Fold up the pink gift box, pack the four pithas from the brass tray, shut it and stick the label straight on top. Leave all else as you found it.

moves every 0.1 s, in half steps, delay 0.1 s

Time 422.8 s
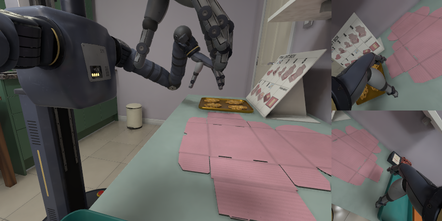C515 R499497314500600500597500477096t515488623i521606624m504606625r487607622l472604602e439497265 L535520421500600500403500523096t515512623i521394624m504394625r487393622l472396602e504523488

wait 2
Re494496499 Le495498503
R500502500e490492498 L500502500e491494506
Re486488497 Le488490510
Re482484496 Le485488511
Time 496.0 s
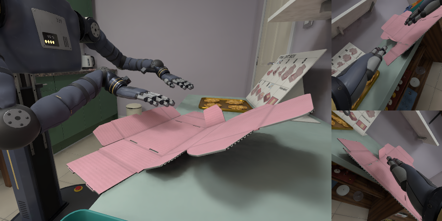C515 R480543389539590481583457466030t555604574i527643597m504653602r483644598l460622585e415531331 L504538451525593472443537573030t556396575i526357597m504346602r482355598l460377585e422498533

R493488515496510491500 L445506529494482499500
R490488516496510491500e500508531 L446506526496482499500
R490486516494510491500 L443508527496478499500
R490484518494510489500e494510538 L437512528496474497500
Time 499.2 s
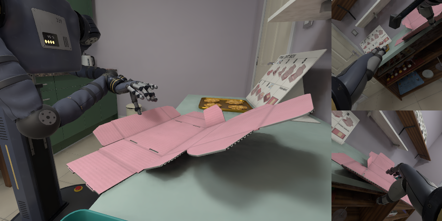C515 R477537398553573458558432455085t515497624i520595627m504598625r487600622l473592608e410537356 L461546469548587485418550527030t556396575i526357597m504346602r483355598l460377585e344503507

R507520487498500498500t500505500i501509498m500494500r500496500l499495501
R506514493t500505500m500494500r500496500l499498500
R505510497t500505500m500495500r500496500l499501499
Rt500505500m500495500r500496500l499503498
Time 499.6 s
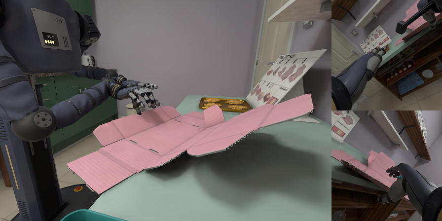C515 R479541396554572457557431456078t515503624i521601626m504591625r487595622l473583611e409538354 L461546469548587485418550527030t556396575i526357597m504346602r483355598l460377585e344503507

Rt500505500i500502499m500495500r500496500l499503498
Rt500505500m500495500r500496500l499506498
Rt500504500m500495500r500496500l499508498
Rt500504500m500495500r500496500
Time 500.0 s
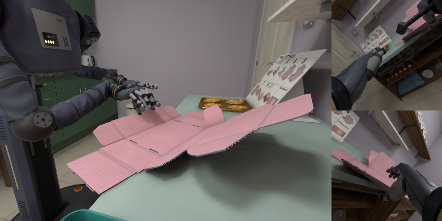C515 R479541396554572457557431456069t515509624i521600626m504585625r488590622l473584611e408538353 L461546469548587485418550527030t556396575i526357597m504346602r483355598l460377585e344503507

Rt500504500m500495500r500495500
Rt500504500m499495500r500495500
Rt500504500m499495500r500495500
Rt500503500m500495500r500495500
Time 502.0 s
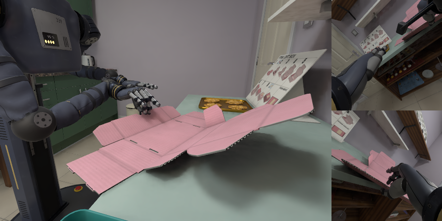C515 R479541396554572457557431456036t515527625i521599626m504557625r488557622l472590609e409538353 L461546469548587485418550527030t556396575i526357597m504346602r483355598l460377585e344503507

Rt500504500m500495500r500495500
Rt500504500m500496500
Rt500503500
Rt500503500
Rt499504500
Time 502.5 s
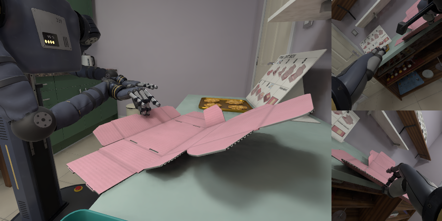C515 R479541396554572457557431456028t516532625i521599626m504551625r488551622l472590609e409538353 L461546469548587485418550527030t556396575i526357597m504346602r483355598l460377585e344503507

hold
Rt500504500
Rt501505498i500501500m500498499r500521500
Rt502515494i500495501m501495497
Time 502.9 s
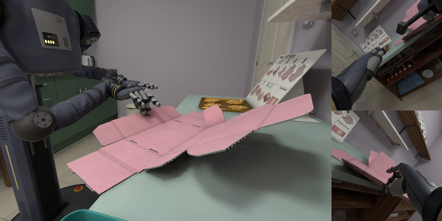C515 R479541396554572457557431456026t515534625i521599626m504551625r488551622l472590609e409538353 L461546469548587485418550527030t556396575i526357597m504346602r483355598l460377585e344503507

Rt503526488i499488502m501491495r500517499l501499500
Rt504531484i499483503m501488494l501498501
Rt503528486i499487502m501486493
Rt503525487i500492501m501483491l500498501
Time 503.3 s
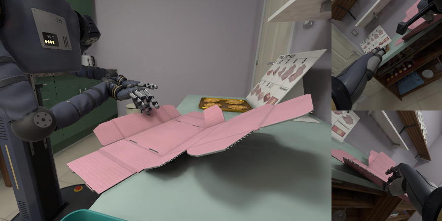C515 R479541396554572457557431456015t516541622i520589628m504554626r488572621l473589609e409538353 L461546469548587485418550527030t556396575i526357597m504346602r483355598l460377585e344503507

Ri500496500
Rl500499500
Rm502482491l500501500
hold
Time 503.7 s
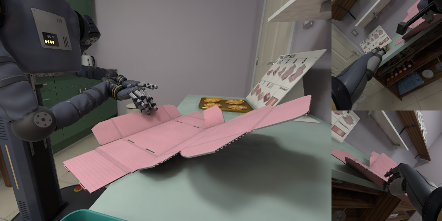C515 R479541396555572457557431456010t516542622i520580629m504554626r488572621l473587610e409538353 L461546469548587485418550527030t556396575i526357597m504346602r483355598l460377585e344503507

hold
Rt502523488m501481490r500499500
hold
hold
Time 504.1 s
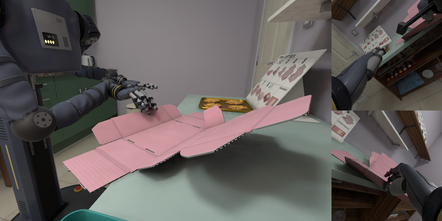C515 R479541396554572457557431456010t516542622i520580629m504554626r488572621l473587610e409538353 L461546469548587485418550527030t556396575i526357597m504346602r483355598l460377585e344503507

hold
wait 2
Rm503480489
hold
hold
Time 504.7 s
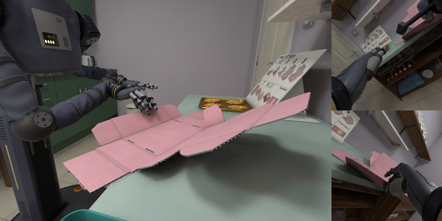C515 R479541396555572457557431456010t515542622i520580629m503554626r488571621l473587610e409538353 L461546469548587485418550527030t556396575i526357597m504346602r483355598l460377585e344503507

hold
hold
Rt502522489m501480488
hold
Ri501502499
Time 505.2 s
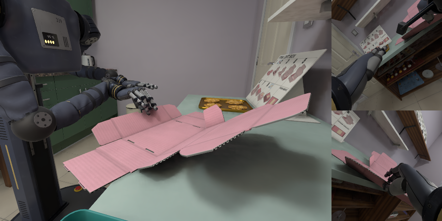C515 R479541396554572457557431456010t516542622i520580629m504554626r488571621l473587610e409538353 L461546469548587485418550527030t556396575i526357597m504346602r483355598l460377585e344503507

Ri502484499
hold
Ri500484498
Ri499484496
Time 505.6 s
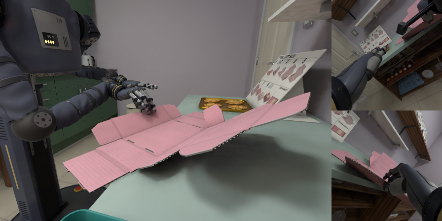C515 R479541396554572457557431456003t516542622i522566628m504554626r488571621l473587610e409538353 L461546469548587485418550527030t556396575i526357597m504346602r483355598l460377585e344503507

hold
Ri499489496
Ri499491496
hold
hold
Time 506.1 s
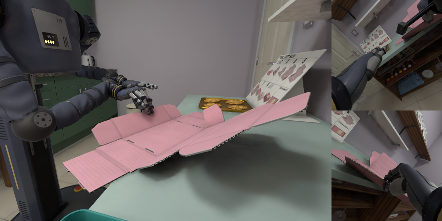C515 R479541396555572457557431456000t516541622i521555625m504553625r488571621l473587610e409538353 L461546469548587485418550527030t556396575i526357597m504346602r483355598l460377585e344503507

R496500497500496500500i499488495
R493500493500488500500i499485494e480508478
R490502488502478500500i499485493e465514460
R489500483502472498500
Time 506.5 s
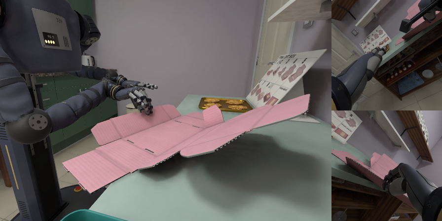C515 R478541395557572461560431460000t516541623i521554625m504552625r488571621l473588610e407538351 L461546469548587485418550527030t556396575i526357597m504346602r483355598l460377585e344503507

R490500480500470498500t502524488m501483490
R492500478500470500500
R494502478502470500500 L500500500
R495502476502470500500
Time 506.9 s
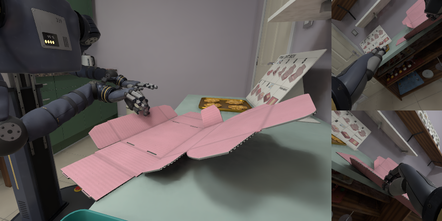C515 R476541392565572474567430474000t517540623i520553624m505550624r488571621l473588610e402539337 L461546469548587485418550527030t556396575i526357597m504346602r483355598l460377585e344503507

R497502477500470500500
R499502475500470500500
R499502475502470500500e493464417
R501502474502468500500
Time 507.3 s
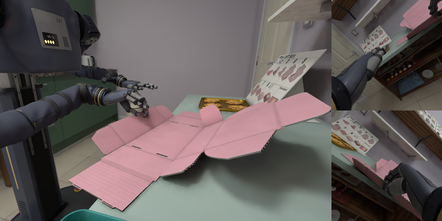C515 R476541387569572489571430490000t517540623i520553624m505550624r488571621l473588610e399535321 L461546469548587485418550527030t556396575i526357597m504346602r483355598l460377585e344503507

R503502474502468500500
R506502473502470500500
R508500471502470500500
R512500472500468500500
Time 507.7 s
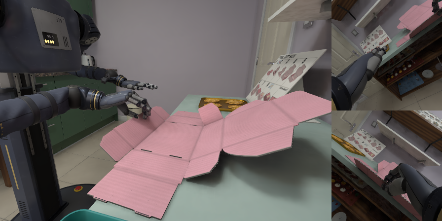C515 R476541382569572506571430506000t518540623i520553624m505549624r488571621l473588610e397525304 L461546469548587485418550527030t556396575i526357597m504346602r483355598l460377585e344503507

R514502470500468500500
R515504468502470500500
R517504469502470502500e492444451
R519502469500470502500
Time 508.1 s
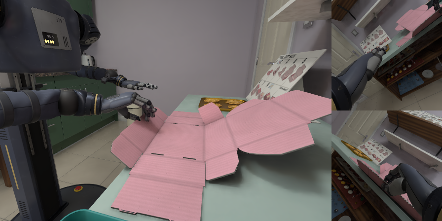C515 R478541377566572521568430522000t518540623i520553624m505549623r488571621l473588610e394514290 L461546469548587485418550527030t556396575i526357597m504346602r483355598l460377585e344503507

R523502470500470500500
R524502470502470500500
R524502472502468500500
R522502474500468500500
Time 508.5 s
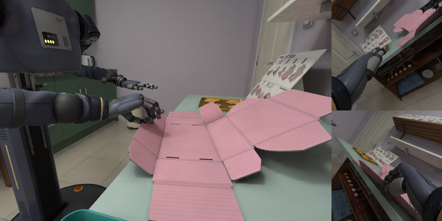C515 R482540371560572536561430537000t519539623i520553624m505548623r488571621l473588610e392505283 L461546469548587485418550527030t556396575i526357597m504346602r483355598l460377585e344503507

R519504475500470502500
R517504477500472502500
R517506475500472502500
R519508475500470500500
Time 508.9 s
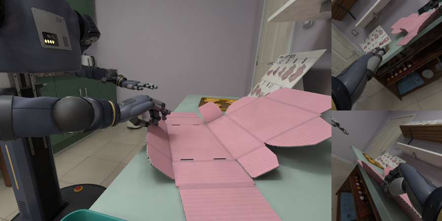C515 R486541366550572548552431550000t520539623i520553624m505547623r488571621l473588610e385511286 L461546469548587485418550527030t556396575i526357597m504346602r483355598l460377585e344503507

R523506476500470500500
R525504479500470500500
R528504481500470500500
R529504486500468502500
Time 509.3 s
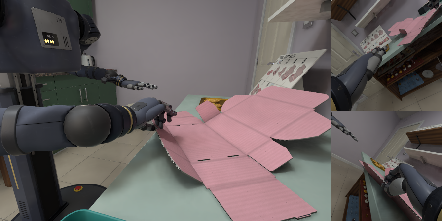C515 R490541362538572558539430560000t520539623i520553624m505547622r488571621l473588610e389518292 L461546469548587485418550527030t556396575i526357597m504346602r483355598l460377585e344503507

R529504486500468502500
R531504486500470502500
R531504490500474502500
R527502495500476502500
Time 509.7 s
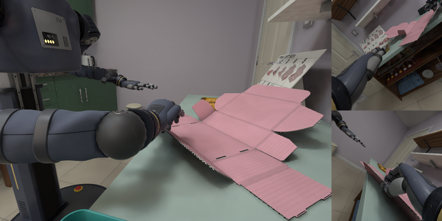C515 R495541359524572566524430567000t520539623i520553624m505547622r488571621l473588610e402517297 L461546469548587485418550527030t556396575i526357597m504346602r483355598l460377585e344503507

R521502496498480500500
R517502497498486500500
hold
Ri501495498
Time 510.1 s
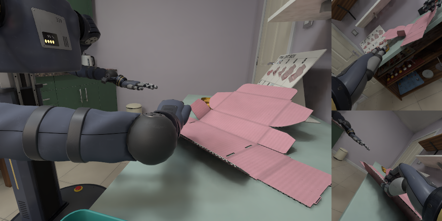C515 R499541358516571568515430570000t521539623i520553624m505547622r488571621l473588610e413514301 L461546469548587485418550527030t556396575i526357597m504346602r483355598l460377585e344503507

Ri501492497
Ri501489495
Ri500486494m500503502
Ri499486493m500509501
Ri497486493m500508500
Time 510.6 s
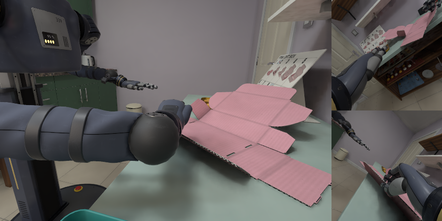C515 R499541358516572568516430570000t522540623i523554624m505547622r488571621l473588610e414514301 L461546469548587485418550527030t556396575i526357597m504346602r483355598l460377585e344503507

Rm501508500
Rm500511503
Ri497487494m500512503
Rm499512503
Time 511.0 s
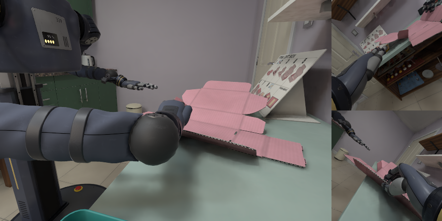C515 R499541358515572568516430570000t519541623i522555624m505558624r488571621l473588610e414514301 L461546469548587485418550527030t556396575i526357597m504346602r483355598l460377585e344503507

Ri499487495m500508502
hold
hold
L514498493
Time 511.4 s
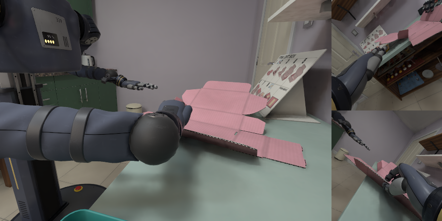C515 R499541358515572568516430570005t517543622i519556625m505570627r488571621l473588610e414514301 L461546469548587485418550527030t556396575i526357597m504346602r483355598l460377585e344503507

L530498482500502502500
L550498474499504504500
L566494469500504502500
L568492465502504502500
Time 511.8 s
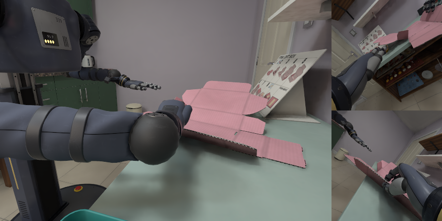C515 R499541358515572568516430570005t517543622i519557625m505570627r488571621l473588610e414514301 L467545465546587484417549528030t556396575i526357597m504346602r483355598l460377585e350511506

L563488462501506504500
L558482457503508507500
L553476452506510509500
L547468448507514514500
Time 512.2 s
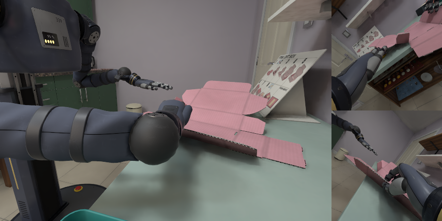C515 R499541358515572568516430570005t517543622i519557625m505570627r488571621l473588610e414514301 L481543456542589483417546533030t556396575i526357597m504346602r483355598l460377585e369526503

L540464445509516518500e632532505
L536462444510518520500
L534460442510518520500
L532460445510518520500
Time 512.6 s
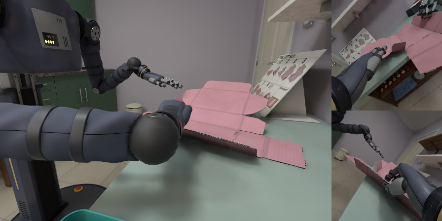C515 R499541358515572568516430570005t517543622i519557625m505570627r488571621l473588610e414514301 L490536444529595486417532545030t556396575i526357597m504346602r483355598l460377585e398534504

L529462449510516520500
L530466455512516519500
L529468459514516519500
L527472467516514520500
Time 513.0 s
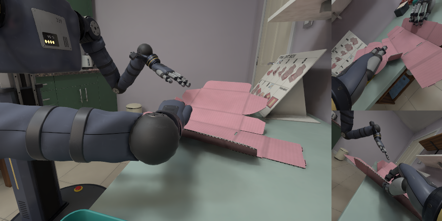C515 R499541358515572568516430570005t517543622i519557625m505570627r488571621l473588610e414514301 L496528433513599492420515557030t556396575i526357597m504346602r483355598l460377585e427531499

L526474473518514520500
L524476474518516520500
L523478476519516518500e576454467
L523478476519514518500e572444476
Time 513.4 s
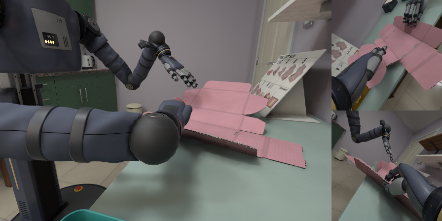C515 R499541358515572568516430570005t517543622i519557625m505570627r488571621l473588610e414514301 L501523427497600506426494567030t556396575i526357597m504346602r483355598l460377585e448523490

L525478477519514518500e570438480
L525480479518514520500e564436476
L523482478518514520500e559438473
L523486478519514518500e550440474
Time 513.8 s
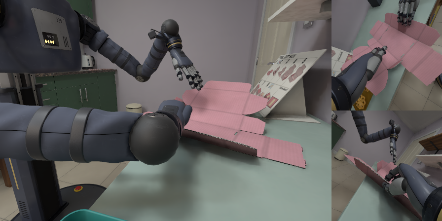C515 R499541358515572568516430570005t517543622i519557625m505570627r488571621l473588610e414514301 L506518423484596522436473572030t556396575i526357597m504346602r483355598l460377585e463510484

L520494482517514518500e540444474
L515508485513510515500e526458483
L512524490511508508500e515472495
L507544493505504503500e506484511
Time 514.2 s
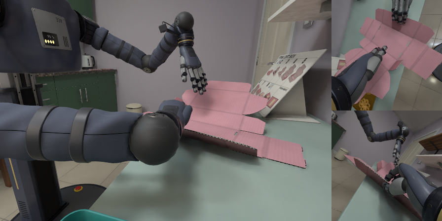C515 R499541358515572568516430570005t517544622i519557625m505570627r488571621l473588610e414514301 L510517419474589536448455573030t556396575i526357597m504346602r483355598l460377585e472499479

L504558499e497492524
L500560502
L497554505
L495544503
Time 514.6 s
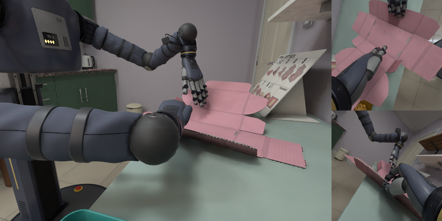C515 R499541358515572568516430570005t517544622i519557625m505570627r488571621l473588610e414514301 L511528419473588539450452573030t556396575i526357597m504346602r483355598l460377585e472497482

L498532502
L498518500
hold
hold
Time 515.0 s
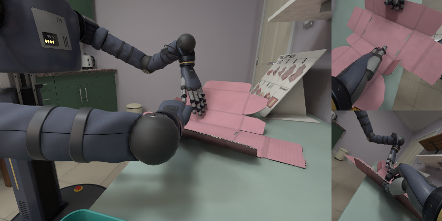C515 R499541358515572568516430570005t517544622i519557625m505570627r488571621l473588610e414514301 L510535419474588539450453573030t556396575i526357597m504346602r483355598l460377585e470500483

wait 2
L498498502
L498496502
hold
L500498500
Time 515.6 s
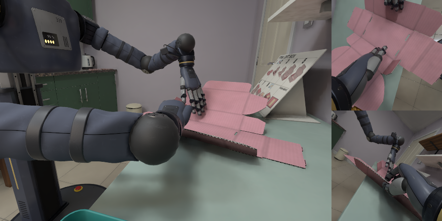C515 R499541358515572568516430570005t517544622i519557625m505570627r488571621l473588610e414514301 L510535419474588539450453573030t556396575i526357597m504346602r483355598l460377585e470500483

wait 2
L489500502500496500500
L476500505500494500500
L465500511500492500500
L459500512500488500500
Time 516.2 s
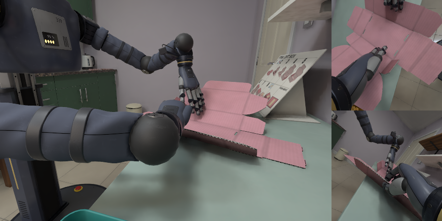C515 R499541358515572568516430570005t517544622i519557625m505570627r488571621l473588610e414514301 L507535420473588538449453572030t556396575i526357597m504346602r483355598l460377585e469501484

L453498509500486502500
L451498508500488502500
L451500508500488500500e485506525
L453500511500486500500
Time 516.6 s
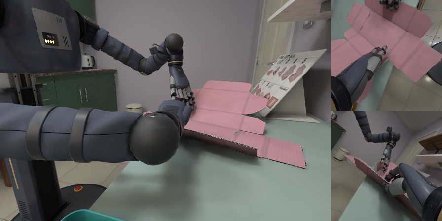C515 R499541358515572568516430570005t517544622i519557625m505570627r488571621l473588610e414514301 L497535422469588535442453567030t556396575i526357597m504346602r483355598l460377585e466504490

L453500509500486502500
L456500507500486502500e491498523
L455500501500484500500e498488522
L454500497502484500500
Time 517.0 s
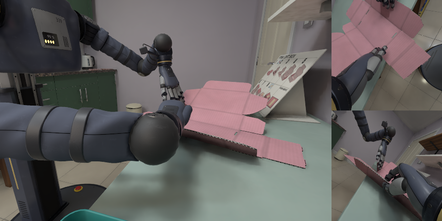C515 R499541358515572568516430570005t517544622i519557625m505570627r488571621l473588610e414514301 L487535424466588532436453561030t556396575i526357597m504346602r483355598l460377585e463504495

L453500492500482502500e498494508
L453500488500480502500e502488509
L456500485500480500500e508484502
L457500483500480500500e509488496
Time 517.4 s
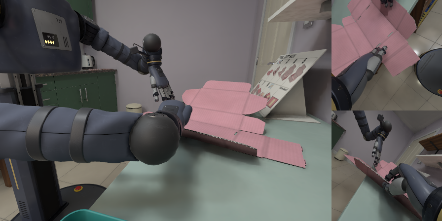C515 R499541358515572568516430570005t517544622i519557625m505570627r488571621l473588610e414514301 L477535422462588527428453551030t556396575i526357597m504346602r483355598l460377585e462502498

L461500482500480502500
L467500483500484502500e508496489
L474500488500488500500e511488494
L483500492500492500500
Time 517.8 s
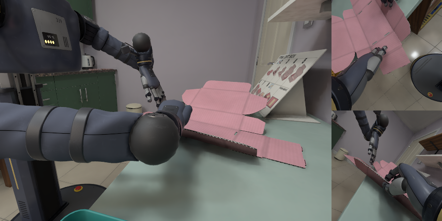C515 R499541358515572568516430570005t517544622i519557625m505570627r488571621l473588610e414514301 L468535418458588521421453540030t556396575i526357597m504346602r483355597l460377585e464501496

L491500496
hold
hold
hold
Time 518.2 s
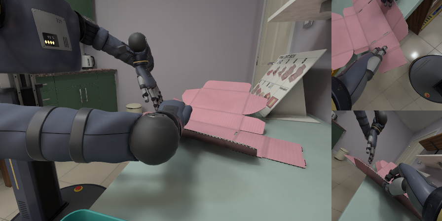C515 R499541358515572568516430570005t517544622i519557625m505570627r488571621l473588610e414514301 L466535417458588520420453538030t556396575i526357597m504346602r483355597l460377585e465500496

L502500511502498502500e498490510
L505502524
L508502538502500502500
L508502549503500505500
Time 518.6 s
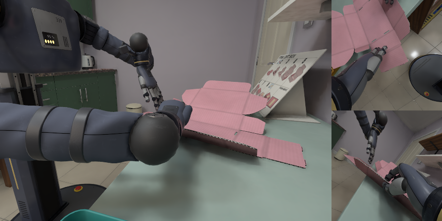C515 R499541358515572568516430570005t517544622i519557625m505570627r488571621l473588610e414514301 L466535420456588520420452537030t556396575i526357597m504346602r483355597l460377585e464499498

L512502551503498507500
L512504551503498507500
L510504549503500507500
L511506545503500505500
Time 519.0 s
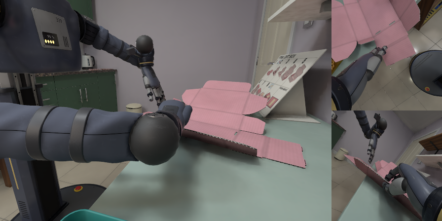C515 R499541358515572568516430570005t517544622i519557625m505570627r488571621l473588610e414514301 L468536431453585521422448535030t556396575i526357597m504346602r483355597l460377585e460496508

L508518532503498507500
L505532517503498507500
L500538500503498507500
L492536488503498507500
